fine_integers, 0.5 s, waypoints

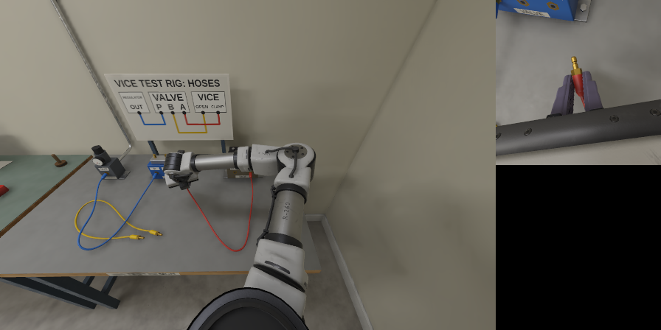R 754 270 95, 45 20 -87, 40 -92 0, 14. Base. Head 0 40. Camera 255 0 624, 76 0 -64, 0 -100 0
75379,27021,9464,-28770,-5998,-7585,1446,0,0,0,-14,7004

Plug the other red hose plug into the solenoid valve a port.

80345,35669,6387,-30333,-315,-7951,27,-7,-2,0,-17,7004
